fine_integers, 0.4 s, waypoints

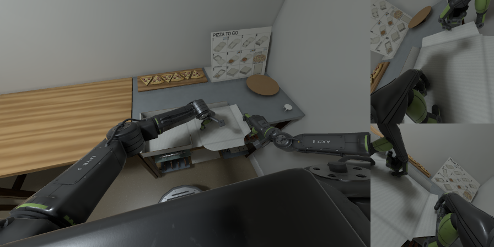R 385 -427 836, 41 2 -91, 91 6 41, 32, tips 15 14 108, 16 78 108, 6 44 74, -10 40 66, -22 39 60. L 445 -224 821, -8 9 -99, -62 77 12, 30, tips 16 -16 107, 16 -77 106, 6 -44 74, -10 -40 66, -21 -39 60. Base. Head -13 56. Camera 88 -18 1433, 54 -12 -83, -22 -97 0
38550,-42654,83558,19277,20587,4314,3196,1534,1397,10849,1585,7818,10761,627,4368,7427,-978,4005,6640,-2161,3921,5973,44501,-22384,82050,10287,-29176,-1782,2999,1599,-1560,10717,1620,-7750,10570,607,-4369,7405,-969,-4037,6635,-2148,-3920,5959,0,0,0,-2261,9836

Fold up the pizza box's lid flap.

38660,-40290,85324,19277,20603,4316,2795,1596,1654,10594,1561,7803,10753,624,4283,7433,-983,4046,6616,-2130,3920,5925,44245,-21955,80760,10275,-29065,-2341,3888,1607,-1534,10716,1416,-9365,11086,607,-4370,7415,-973,-4072,6554,-2135,-3920,5968,1,-8,-4,-2258,9839
